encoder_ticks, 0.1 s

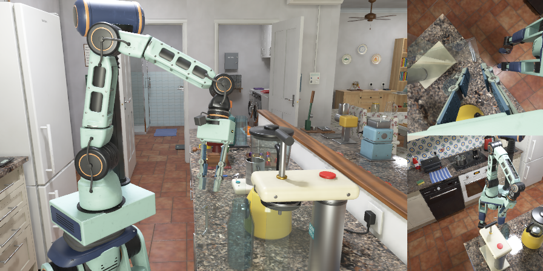R joints -37 4 3 114 -20 71 119, 353 158 1165, 11 -32 -94, -94 -33 0, 30. Torso joints 430. Camera 909 -486 1504, -65 72 -23, 74 67 -1
1627,2090,2088,3348,1821,2851,3405,30,430

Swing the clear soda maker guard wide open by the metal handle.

1625,2073,2093,3287,1832,2931,3384,30,430
